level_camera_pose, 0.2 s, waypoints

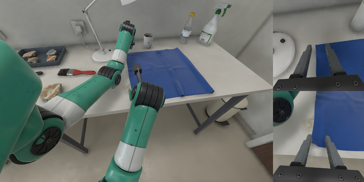R 3 380 312, -9 74 67, 99 0 14, 37. L -61 381 710, -8 72 69, 99 0 12, 38. Base. Head 80 50. Camera 553, 0 77 64, 100 0 0
R501595328491574567599500514037 L485595427492572569599500512038 B500500500 E500500

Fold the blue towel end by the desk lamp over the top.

R499598328490574566599500516037 L484598428
